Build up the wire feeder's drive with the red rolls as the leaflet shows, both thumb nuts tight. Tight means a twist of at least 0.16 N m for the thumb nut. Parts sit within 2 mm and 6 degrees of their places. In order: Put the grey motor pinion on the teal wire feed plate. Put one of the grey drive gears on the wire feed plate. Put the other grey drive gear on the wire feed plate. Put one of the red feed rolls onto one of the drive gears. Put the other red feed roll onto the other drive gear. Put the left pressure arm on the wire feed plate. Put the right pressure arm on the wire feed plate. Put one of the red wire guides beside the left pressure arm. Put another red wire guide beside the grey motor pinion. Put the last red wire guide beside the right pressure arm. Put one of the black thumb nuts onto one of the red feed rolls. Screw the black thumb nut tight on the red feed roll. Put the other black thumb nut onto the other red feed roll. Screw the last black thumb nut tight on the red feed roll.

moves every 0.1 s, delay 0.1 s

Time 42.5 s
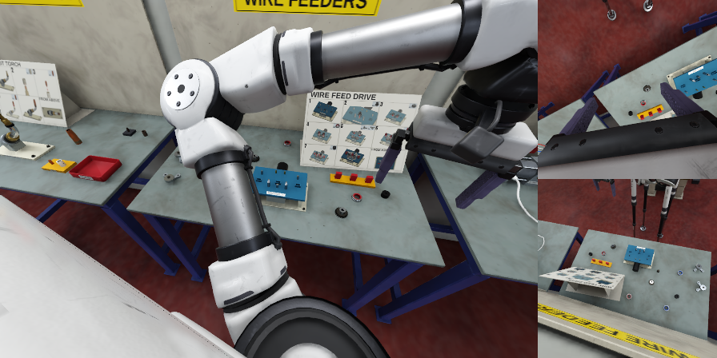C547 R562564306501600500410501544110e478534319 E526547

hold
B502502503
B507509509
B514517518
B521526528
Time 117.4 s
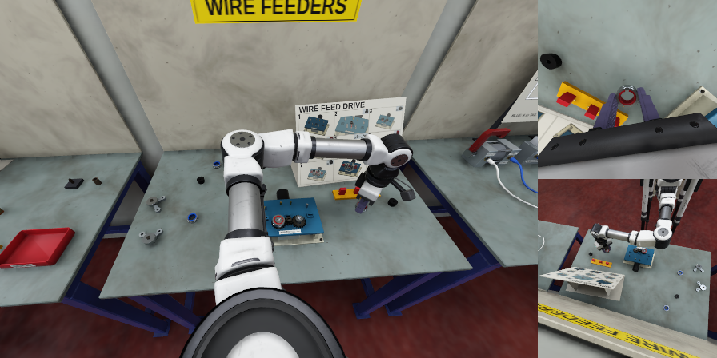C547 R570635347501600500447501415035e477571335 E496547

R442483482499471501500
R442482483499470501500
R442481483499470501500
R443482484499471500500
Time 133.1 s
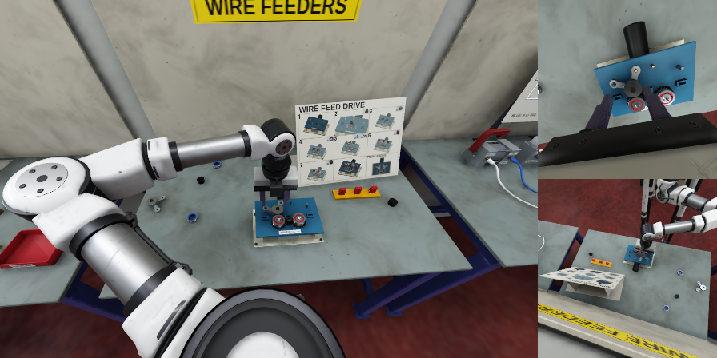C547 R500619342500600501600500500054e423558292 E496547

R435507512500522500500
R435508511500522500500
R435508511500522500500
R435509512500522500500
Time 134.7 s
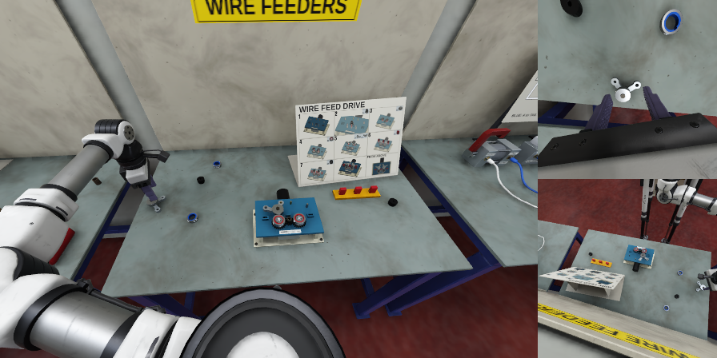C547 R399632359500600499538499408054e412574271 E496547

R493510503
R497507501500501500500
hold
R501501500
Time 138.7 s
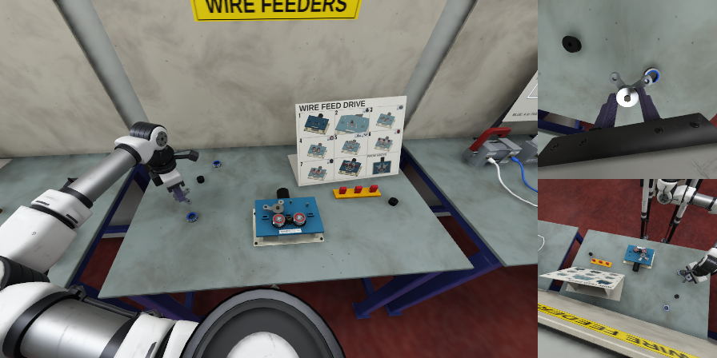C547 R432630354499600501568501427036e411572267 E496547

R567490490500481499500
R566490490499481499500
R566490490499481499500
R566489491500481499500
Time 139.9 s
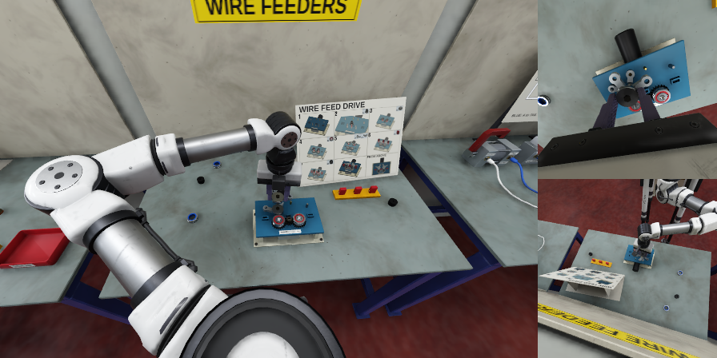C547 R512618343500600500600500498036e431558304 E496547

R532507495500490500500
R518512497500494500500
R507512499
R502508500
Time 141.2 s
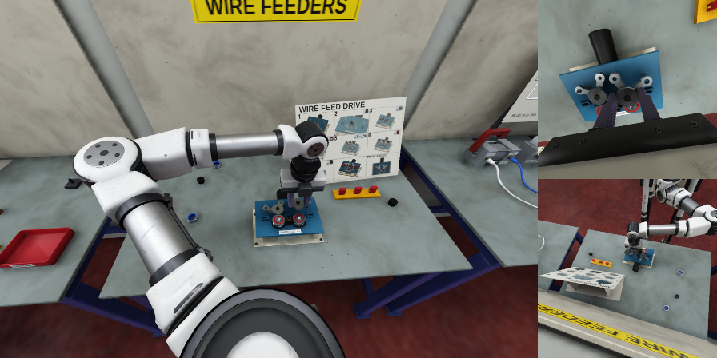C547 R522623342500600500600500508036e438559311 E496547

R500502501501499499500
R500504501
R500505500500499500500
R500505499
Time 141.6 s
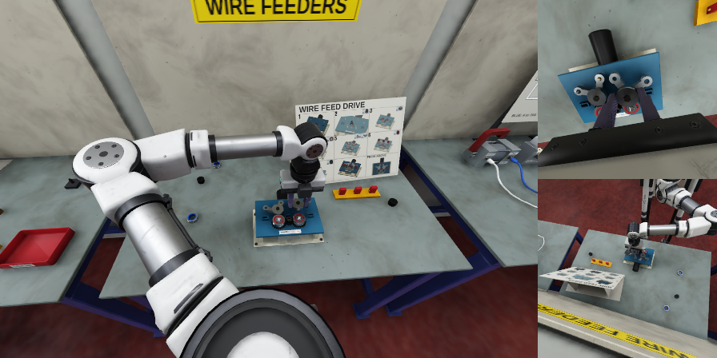C547 R522625342501600501600499509036e437560311 E496547

R500505500
R500505500
R500504500
R500504500
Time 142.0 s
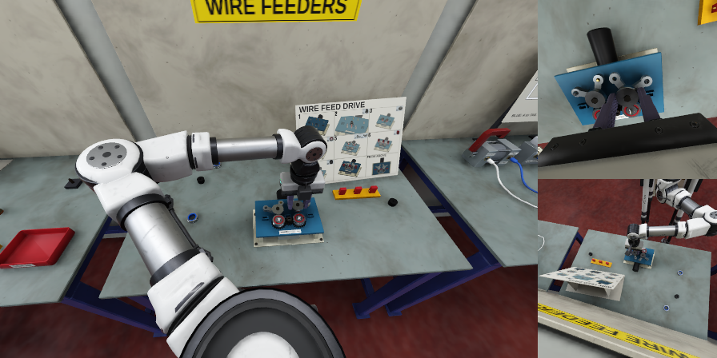C547 R522627342500600500600500510036e437560312 E496547

R500505500
R500505500
R500505500
R500505500
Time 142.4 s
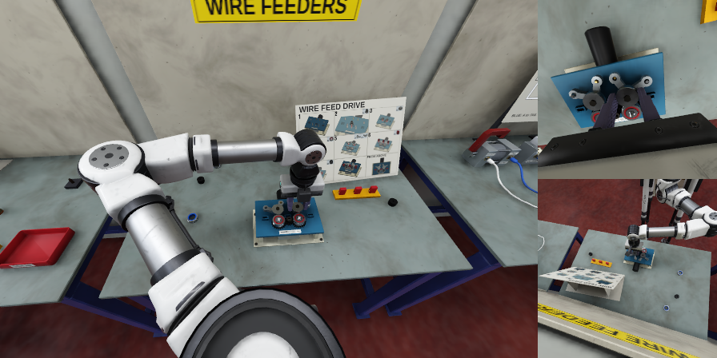C547 R522629342500600501600500510036e437561312 E496547

R500504500
hold
hold
R500500500
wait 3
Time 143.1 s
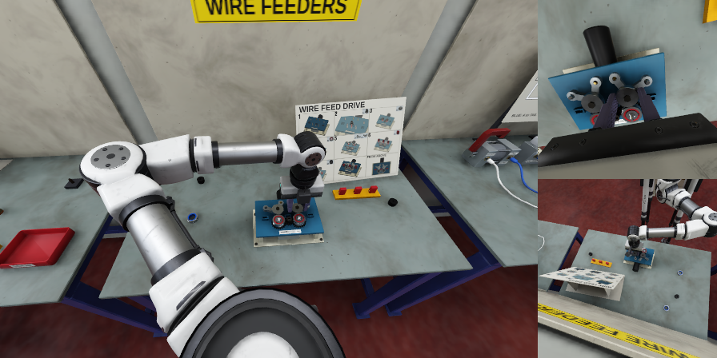C547 R522630342500600501600500510036e437562312 E496547

R500500500500500500510
R500500500500500500508
hold
hold
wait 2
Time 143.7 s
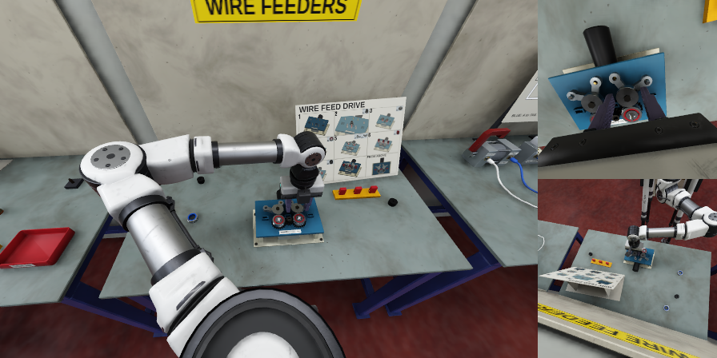C547 R522630342500600501600500510044e437562312 E496547

R500498500
R500491500
R503483502500504500500
R510474506500512500500
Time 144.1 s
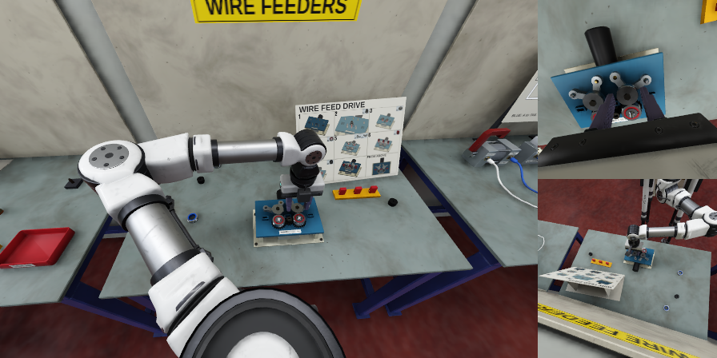C547 R522626342500600501600500508044e438560312 E496547

R521474513500524500500
R536488523500537500500
R549503530499547500500
R554511533500551500500
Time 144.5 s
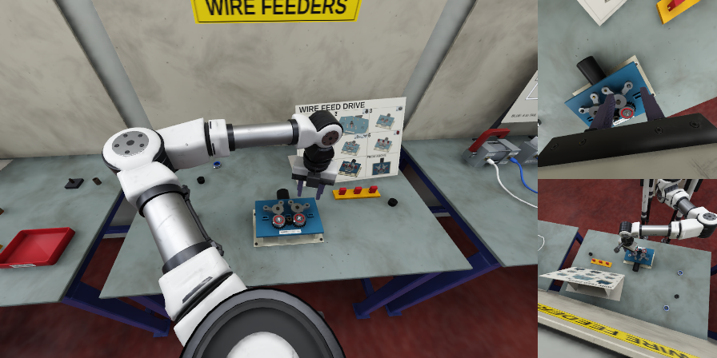C547 R535620351500600500592500461044e450560322 E496547

R554512533500552500500
R554512533501551500500
R552513531501549500500
R545514528501543500500
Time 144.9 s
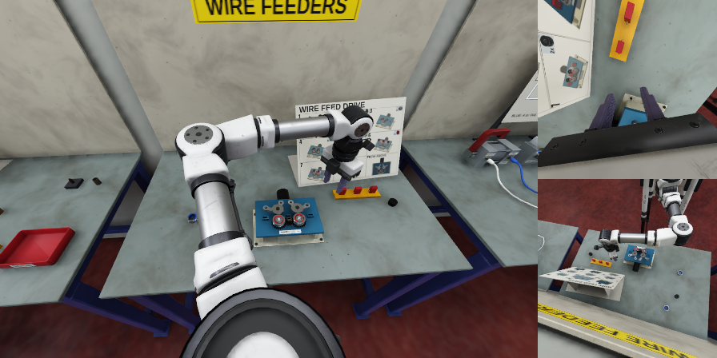C547 R557625364500600499544500410044e473566334 E496547

R534515522501534500500
R522516514501523499500
R513515508500513499500
R505511504
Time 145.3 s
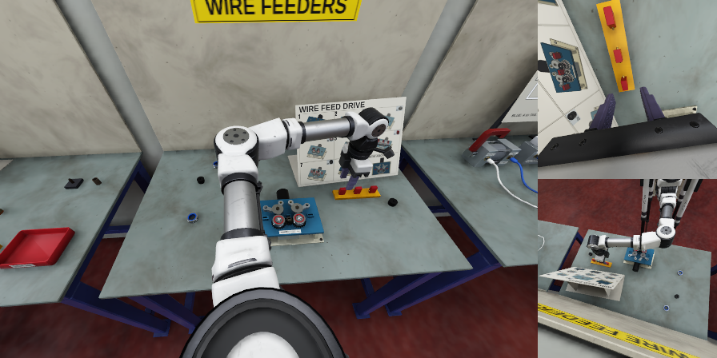C547 R567632371500600499509499400044e485570337 E496547

R502507502
hold
hold
hold
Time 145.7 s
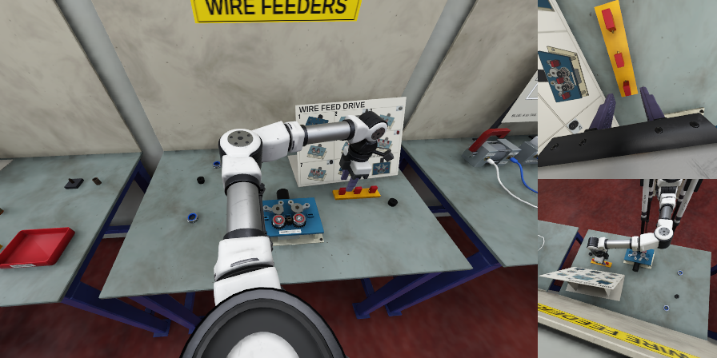C547 R568633371500600500508500400044e485571337 E496547

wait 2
R499506500501500500488
R498512500
R498516500
R498517501
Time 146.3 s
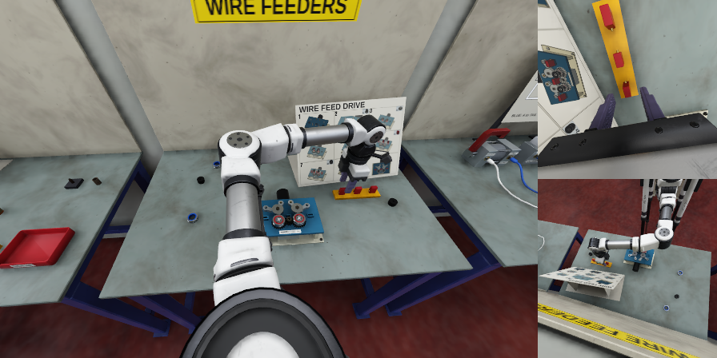C547 R567637371500600500508500400044e485573337 E496547

R499514501
R499510501
R500505500
R500503500
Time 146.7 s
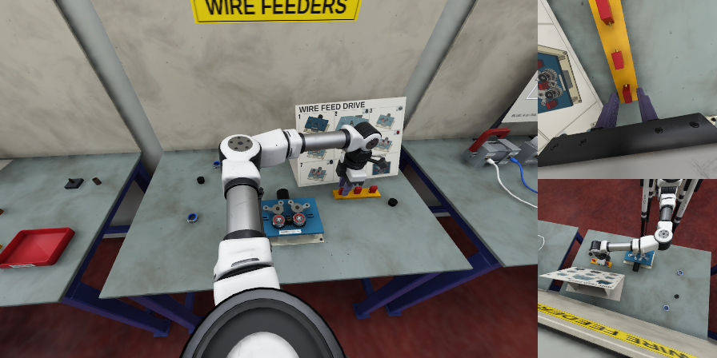C547 R567642371500600500508500400032e484575337 E496547

hold
hold
hold
R500500500500500500468
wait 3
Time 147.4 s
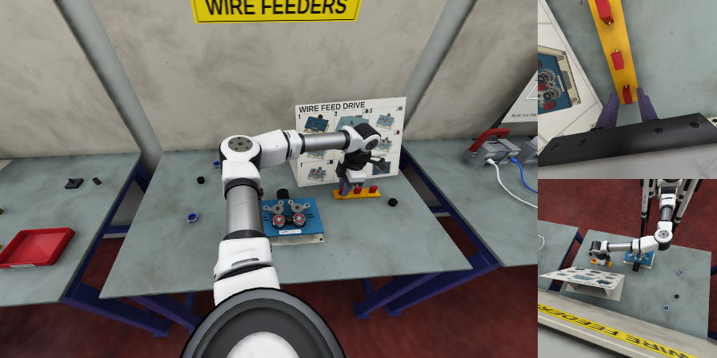C547 R567642371500600500508500400028e484575337 E496547

hold
hold
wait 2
R500493500
R499484499
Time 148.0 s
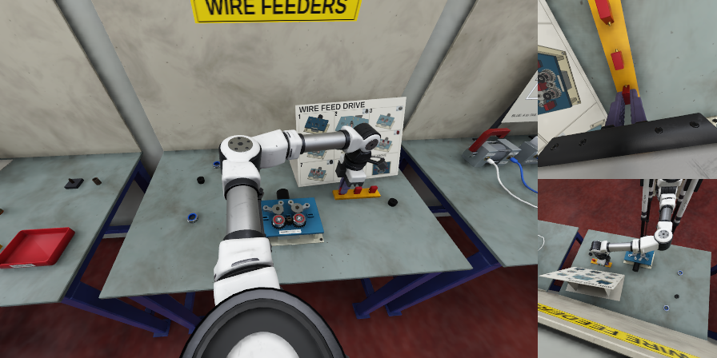C547 R567642371500600500508500400011e484575337 E496547

R493472498
R483466496
R464469492e465488491
R448478489e450491485
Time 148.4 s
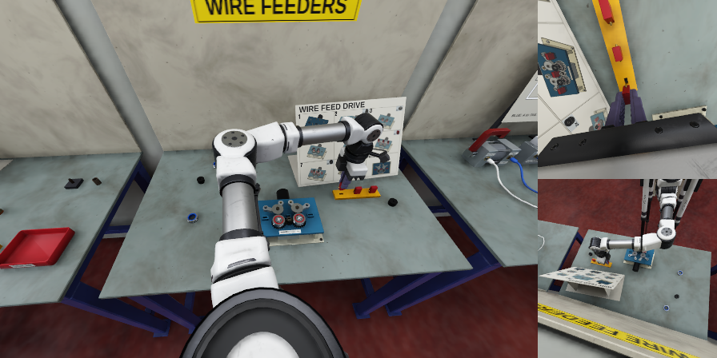C547 R562630370500600501508501400011e477569335 E496547

R439485486
R437487483
R438487479
R440487475
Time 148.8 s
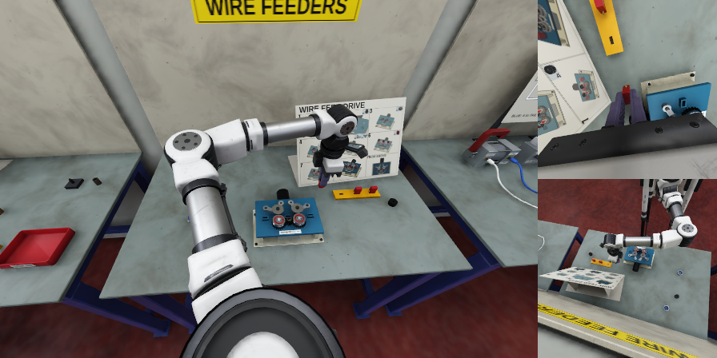C547 R538624364501600501508501400011e453566325 E496547

R443486470
R445486465
R447486461e454498453
R450488460
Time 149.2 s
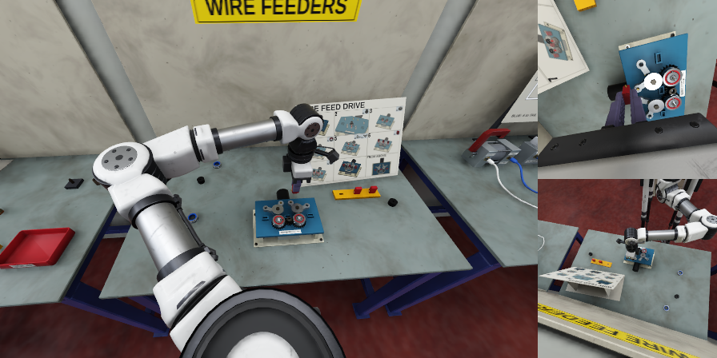C547 R515618351500600502508502400011e432563307 E496547

R457496463
R465504470
R478512480
R489515489
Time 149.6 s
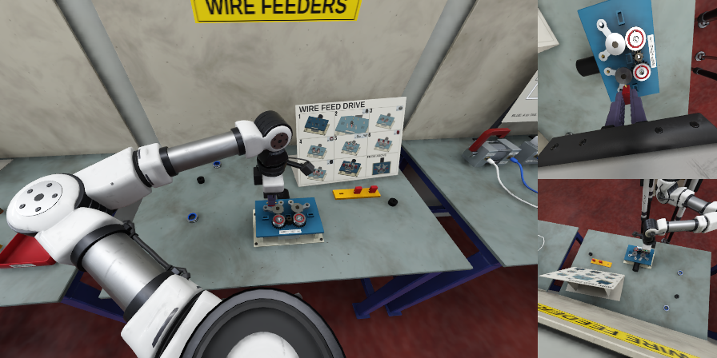C547 R498617337500600502508502400011e421565291 E496547

R496513496499500500500
R498508499
R499504500
R500502500
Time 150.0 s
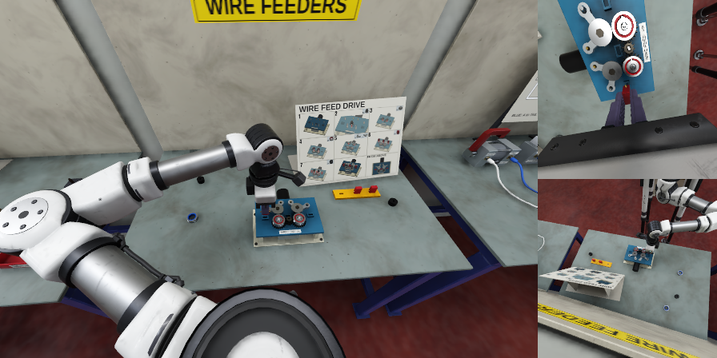C547 R497621335500600501508500400011e420567289 E496547

hold
hold
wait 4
R500501500
R500503501
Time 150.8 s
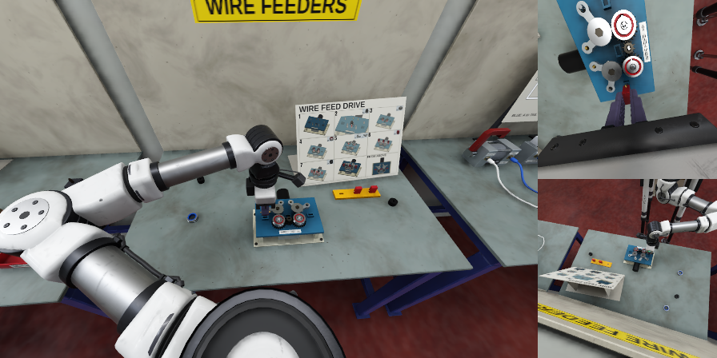C547 R497622335500600501508501400011e420567289 E496547

R500504500
R500505500
R500506500
R500506500
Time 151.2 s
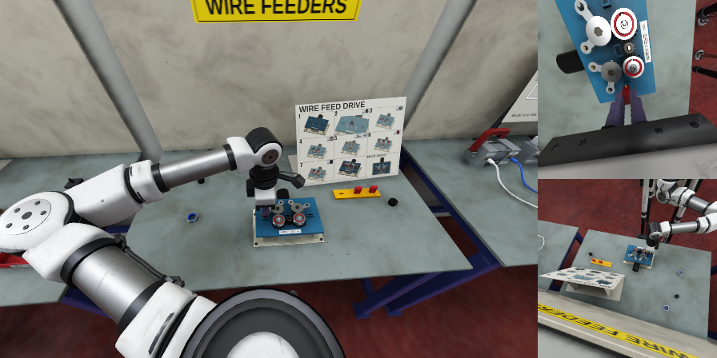C547 R497624336500600501508501400011e420568289 E496547

R500506500
R500506500
R500506500
R500505500
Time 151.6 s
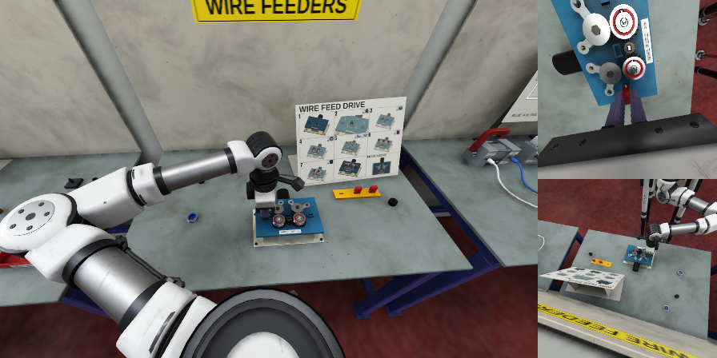C547 R497626336500600501508501400011e419569290 E496547

R500505500
R500507500
R500509500
R500512500
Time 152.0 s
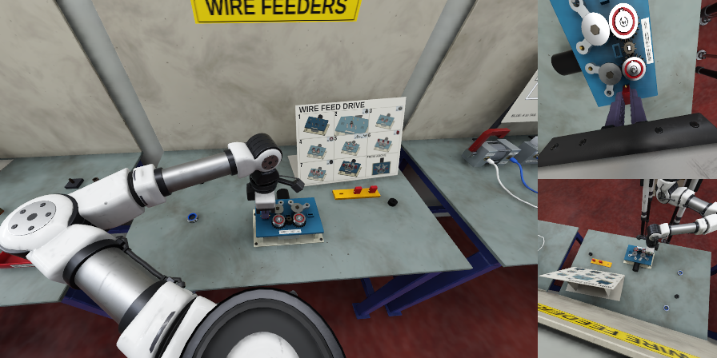C547 R497627336500600501508501400011e419570290 E496547

R500513500
R500501501
hold
hold
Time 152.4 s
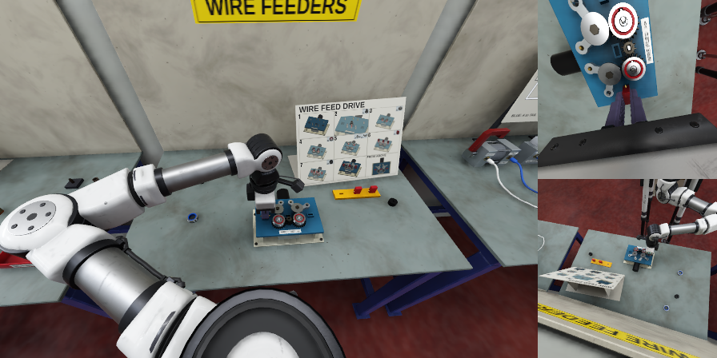C547 R497627335500600500508500400011e419569289 E496547

hold
hold
hold
R500500501
R500498501
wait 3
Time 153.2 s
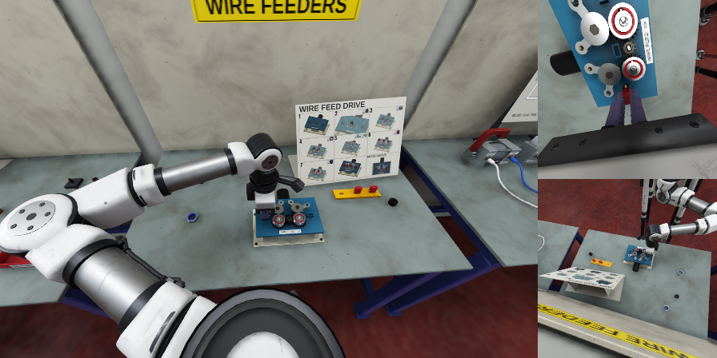C547 R497627335500600501508501400011e419569289 E496547

R500500500
hold
hold
hold
R500500500500500500521
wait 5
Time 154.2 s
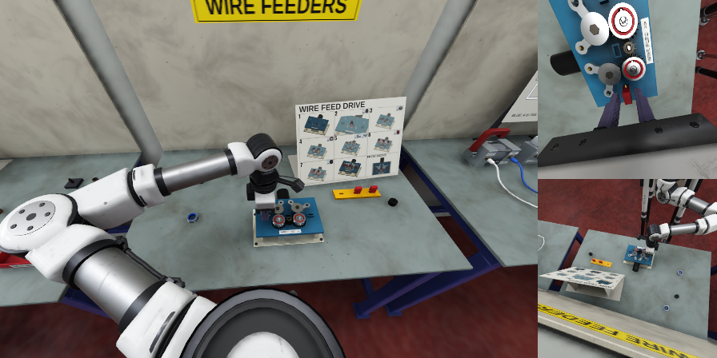C547 R497627336500600501508501400032e419569289 E496547

R500497500
R500490500
R502481502
R509472505
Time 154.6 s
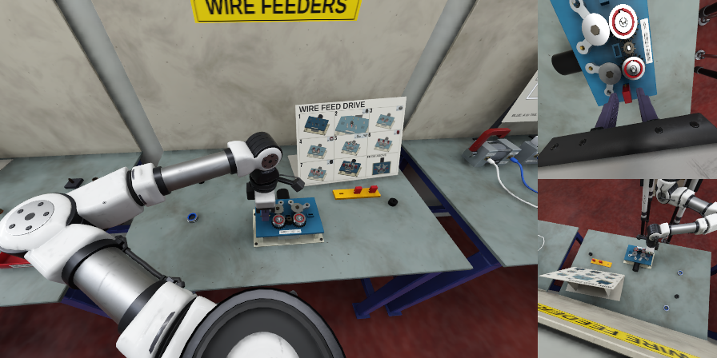C547 R497624335500600501508501400032e420567289 E496547

R521472509
R538485516
R552500522
R558508525
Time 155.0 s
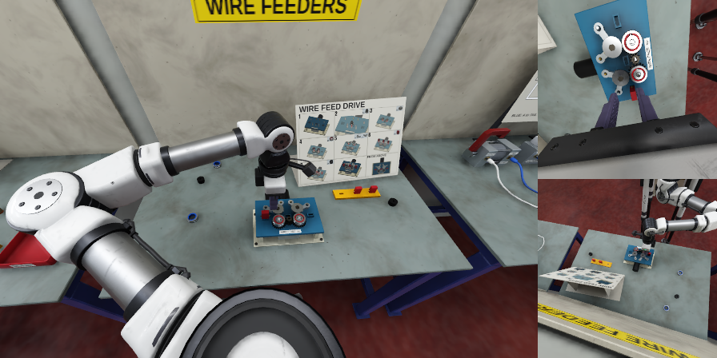C547 R508616341500600500508500400032e430562304 E496547

R558509526
R558509525
R558510525
R558510525
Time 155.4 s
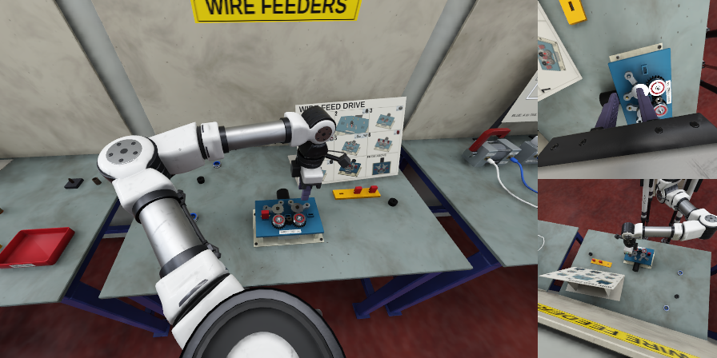C547 R532619351500600500508500400032e450562322 E496547

R558510525
R558509525
R558509526
R558510526
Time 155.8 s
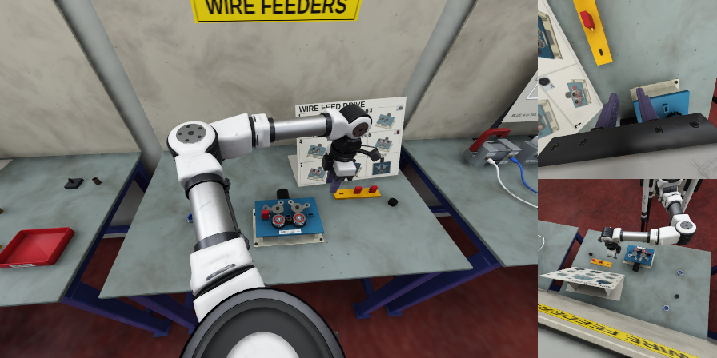C547 R555623361500600499508499400032e474564334 E496547

R555510524
R548512521
R537513517
R524515511
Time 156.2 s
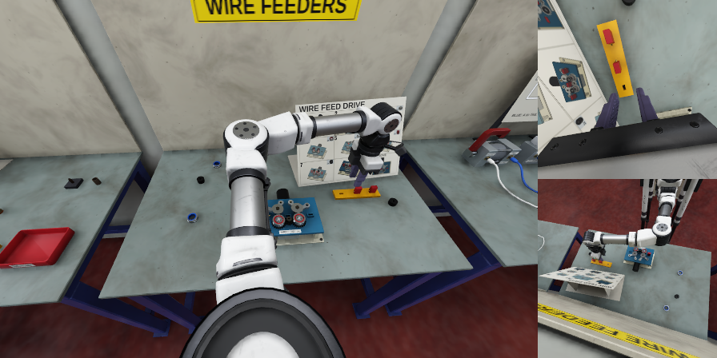C547 R577627370500600499508499400032e495567338 E496547

R512514507
R505510504
R502507502
R500504500
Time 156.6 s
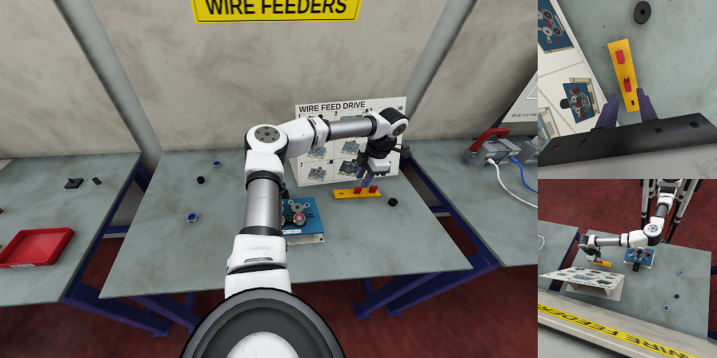C547 R582632373500600500508500400032e499570338 E496547

hold
hold
hold
hold
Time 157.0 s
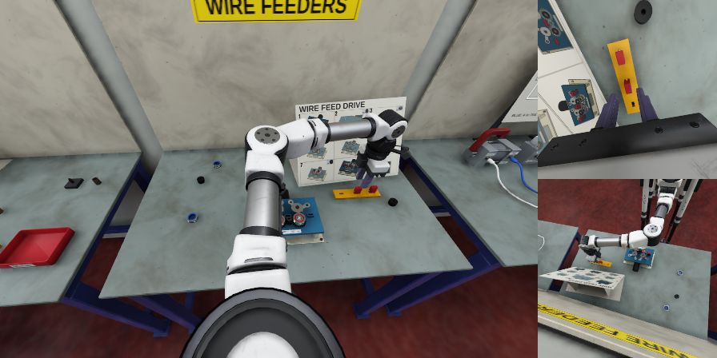C547 R582633373500600500508500400032e499570338 E496547

R500506500
R500512500
R500517499
R500517499
R500515499
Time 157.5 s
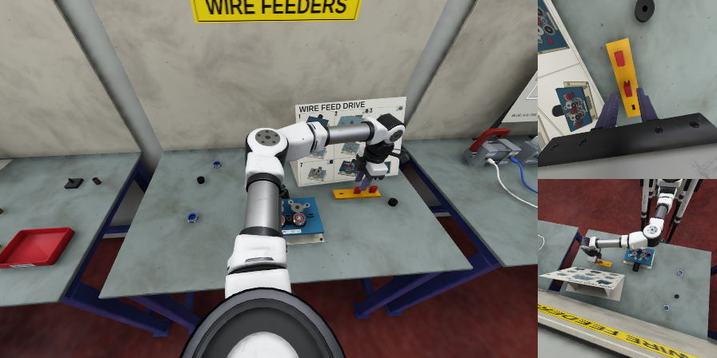C547 R582638373500600500508500400032e499573338 E496547

R500511500
R500506500
R500503500501500500500
hold
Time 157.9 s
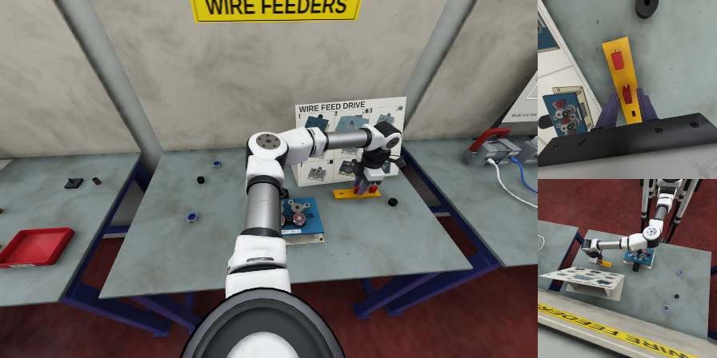C547 R582642372500600500508500400032e499574338 E496547

hold
hold
R500500501500500500468
hold
R500500500
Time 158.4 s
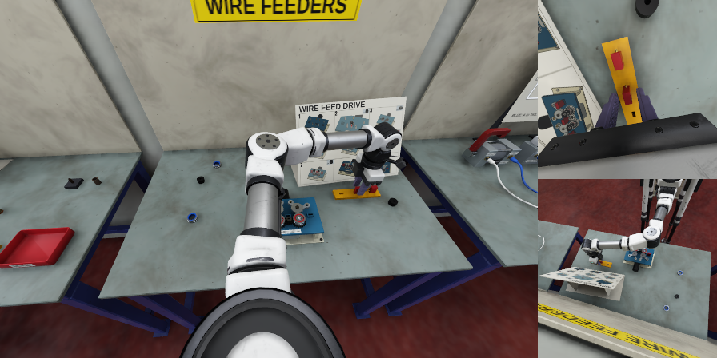C547 R582642373500600501508501400032e499574338 E496547

hold
hold
hold
hold
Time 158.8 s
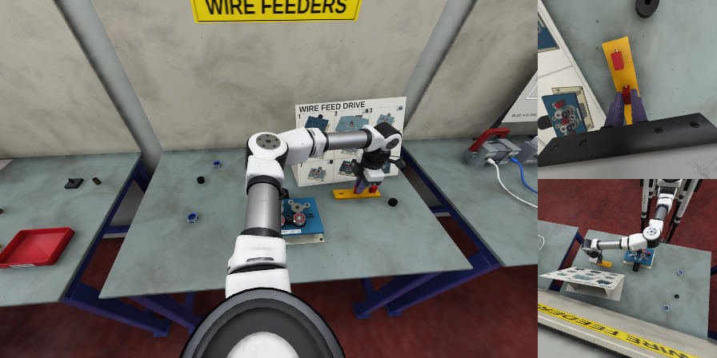C547 R582642373500600501508501400011e499574338 E496547

hold
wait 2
R500495495
R499489489
R496481479e487492499
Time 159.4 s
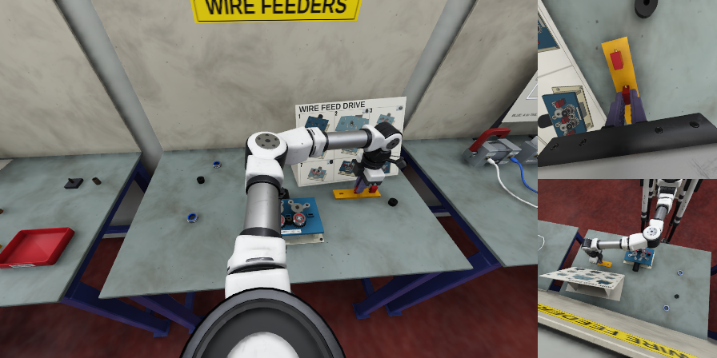C547 R581640372500600502508502400011e498573338 E496547

R489473467e483489499
R476470466
R464471468
R453476472
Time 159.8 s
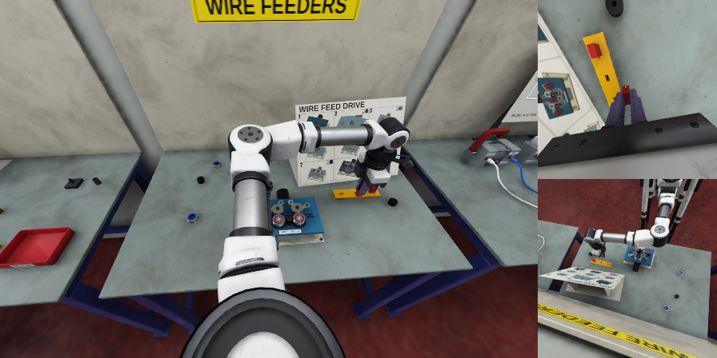C547 R573629358501600501508501400011e486567337 E496547

R446481476
R443485479498500501500
R442486480
R442486480
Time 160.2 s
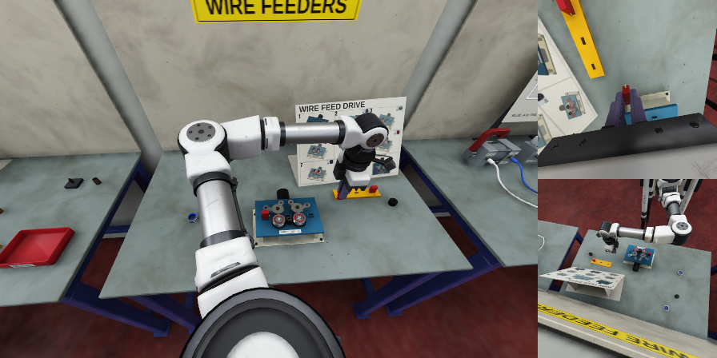C547 R551622349500600501508501400011e463562329 E496547

R442485481e445495469
R442485481e447497465
R443487481e450499462
R449493483
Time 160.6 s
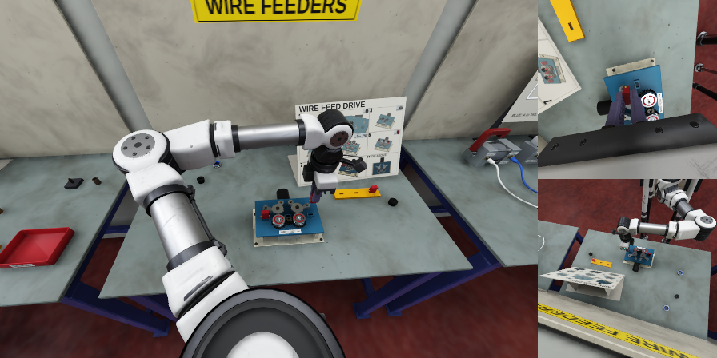C547 R528616342500600501508501400011e442561316 E496547

R458499486
R472507490
R484512494
R493512498
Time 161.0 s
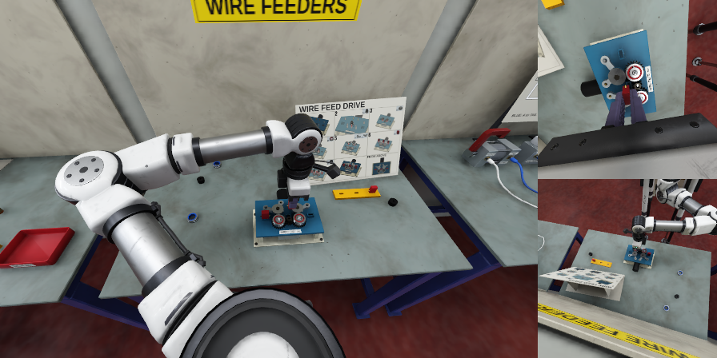C547 R515618337500600500508500400011e431563306 E496547

R498508499
R500504500500499500500
hold
hold
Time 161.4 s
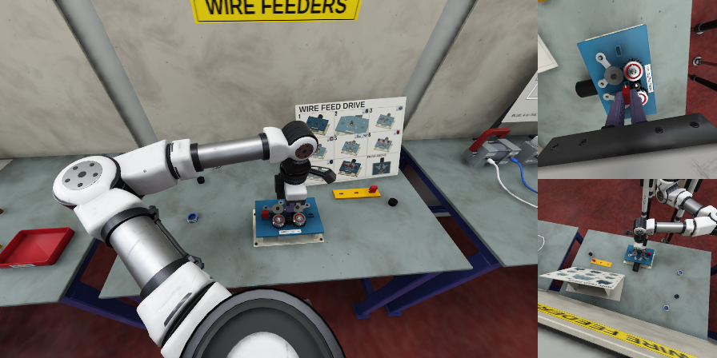C547 R515620337500600500508500400011e431564305 E496547

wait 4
R499500500
R499501500
R499503500500501499500
R500505500
R500505500
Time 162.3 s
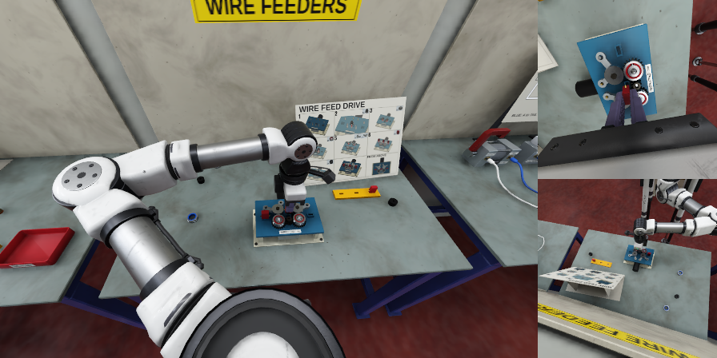C547 R514621337501600500508500400011e430565305 E496547

R500506500
R500506500
R500506500
R500505500
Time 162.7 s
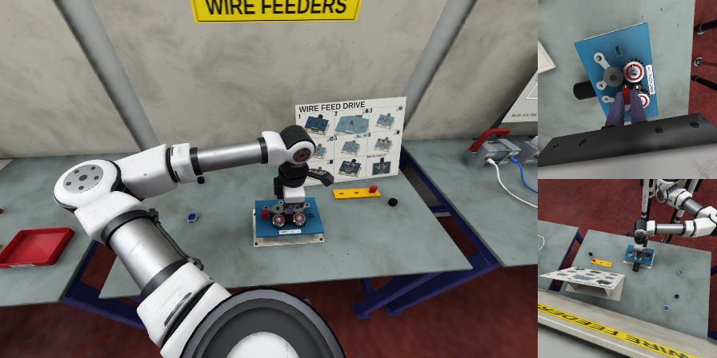C547 R514623337501600500508500400011e430566305 E496547

R500506500
R500506500
R500506500
R500508500
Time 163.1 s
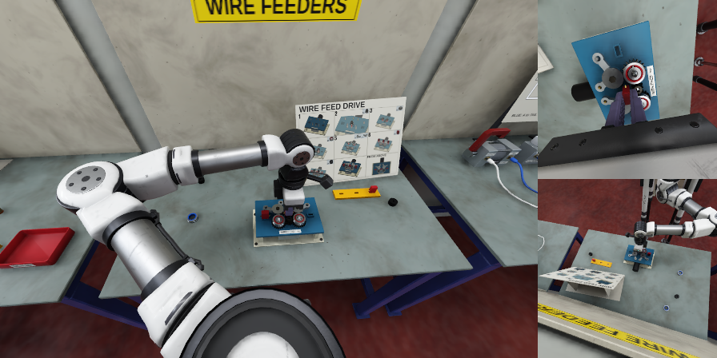C547 R514625337501600501508500400011e430567305 E496547

R500510500
R500512500
R500501501500500500500
R500501500
